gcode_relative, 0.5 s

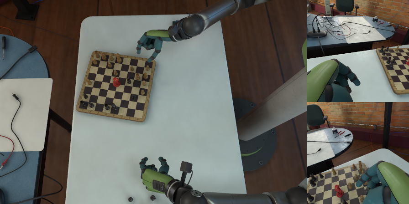R 661 -124 193, 46 50 -73, 74 -68 0, 25, tips 16 19 125, 15 75 125, 6 43 74, -10 40 66, -22 39 59. L 634 280 182, 0 -64 -77, -100 -1 1, 21, tips 15 -22 124, 15 -73 126, 7 -43 74, -10 -40 66, -22 -39 59. Camera 639 374 1021, -1 -34 -94, -100 2 1

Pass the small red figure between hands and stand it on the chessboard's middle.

M2
